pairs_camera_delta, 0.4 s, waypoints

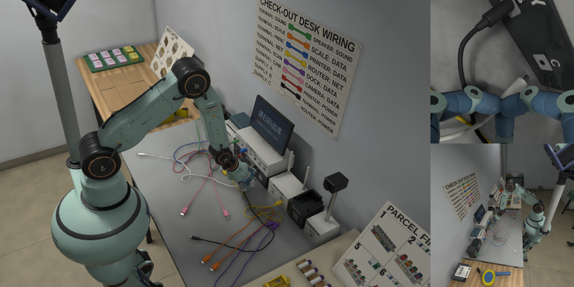R 139 167 1504, 48 54 70, 74 19 -65, 1, tips 0 -9 133, 7 3 130, -6 6 134. Base. Camera 1112, 0 -77 -63

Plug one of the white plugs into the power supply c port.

position x=+8 y=-3 z=+3 rotation rx=-0.2 ry=+1.1 rz=+0.6 grip=-1 thumb thumb_x=+0 thumb_y=+6 thumb_z=-4 index index_x=-4 index_y=-1 index_z=-2 middle middle_x=+9 middle_y=-7 middle_z=-8 | base forward=+0 left=+0 turn_left=+0.0
